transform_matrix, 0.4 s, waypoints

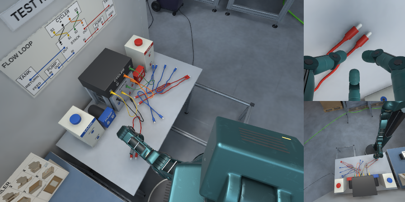R 261 368 907, -16 20 -97, -44 86 25, 29, tips 0 -23 153, 20 11 153, -20 11 153. Base. Camera -9 102 2055, 47 18 -86, 26 -96 -6
matrix: -0.884 -0.439 -0.157 0.261 -0.464 0.864 0.197 0.368 0.049 0.247 -0.968 0.907; gripper: 0.029; thumb: 0.000 -0.023 0.153; index: 0.020 0.011 0.153; middle: -0.020 0.011 0.153
base: 0.000 0.000 0.000

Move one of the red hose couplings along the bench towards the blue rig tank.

matrix: -0.774 -0.599 -0.205 0.254 -0.608 0.794 -0.020 0.359 0.175 0.109 -0.979 0.901
